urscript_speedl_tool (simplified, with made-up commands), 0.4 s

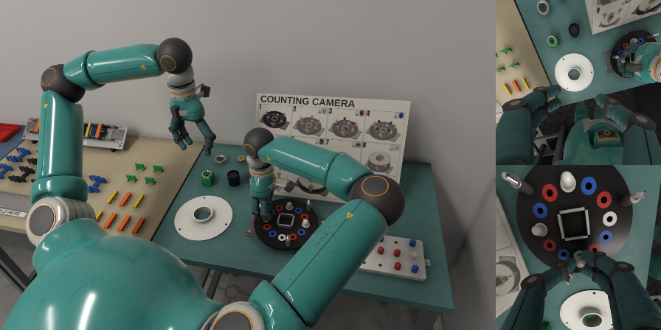R -19 730 652, 0 100 0, -35 0 -94, 4, tips 0 -11 145, 12 11 147, -12 9 147. L -178 528 702, 0 100 0, 82 0 -57, 52, tips 0 35 146, 12 -34 147, -12 -34 147. Base. Camera 789, -6 65 76, 100 9 0

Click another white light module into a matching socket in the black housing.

right: speedl(in_tool([-0.001, -0.002, 0.020, 0.00, 0.00, 0.00]), a=5)
right: rq_move(255)
right: set_thumb([0.000, 0.031, -0.015])
right: set_index([0.000, -0.023, -0.013])
right: set_middle([0.000, -0.025, -0.013])
left: speedl(in_tool([0.000, 0.000, 0.000, 0.00, 0.00, 0.00]), a=5)
left: rq_move(150)
left: set_thumb([0.000, 0.000, 0.000])
left: set_index([0.000, 0.000, 0.000])
left: set_middle([0.000, 0.000, 0.000])
set_base([0.000, 0.000, 0.000])
